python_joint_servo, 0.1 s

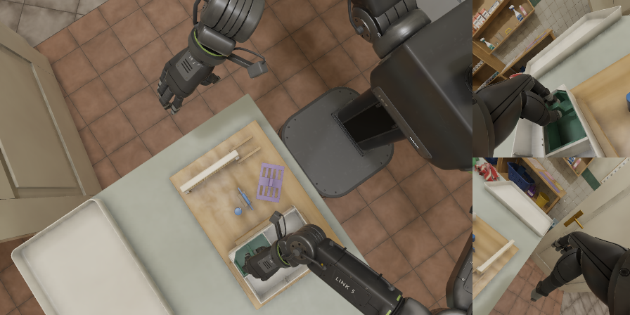R joints -10 127 31 112 106 -61 42, 479 -280 356, 0 0 -100, 100 0 0, 81, tips 13 -10 103, 18 89 104, 3 90 105, -11 90 102, -24 88 86. L joints 100 29 -118 104 41 -61 104, 581 74 79, 15 -8 -99, -98 -10 -14, 9, tips 12 -24 105, 20 -44 106, 6 -47 105, -9 -36 47, -18 -35 43. Torso joints 686. Base. Camera 517 -92 963, -6 -7 -100, -82 57 0
right.servo_j([-0.181, 2.222, 0.533, 1.961, 1.853, -1.059, 0.739])
right.gripper.move(0.081)
right.move_thumb(0.013, -0.010, 0.103)
right.move_index(0.018, 0.089, 0.104)
right.move_middle(0.003, 0.090, 0.105)
right.move_ring(-0.011, 0.090, 0.102)
right.move_little(-0.024, 0.088, 0.086)
left.servo_j([1.740, 0.505, -2.062, 1.823, 0.723, -1.064, 1.823])
left.gripper.move(0.009)
left.move_thumb(0.012, -0.024, 0.105)
left.move_index(0.020, -0.044, 0.106)
left.move_middle(0.006, -0.047, 0.105)
left.move_ring(-0.009, -0.036, 0.047)
left.move_little(-0.018, -0.035, 0.043)
torso.move(0.686)
base.move(0.000, 0.000, 0.000)

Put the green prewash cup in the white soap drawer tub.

right.servo_j([-0.180, 2.221, 0.533, 1.962, 1.853, -1.060, 0.740])
left.servo_j([1.738, 0.506, -2.063, 1.825, 0.718, -1.064, 1.825])
left.gripper.move(0.016)
left.move_thumb(0.013, -0.019, 0.105)
left.move_index(0.020, -0.053, 0.106)
left.move_middle(0.006, -0.053, 0.105)
left.move_ring(-0.009, -0.035, 0.048)
left.move_little(-0.018, -0.035, 0.044)
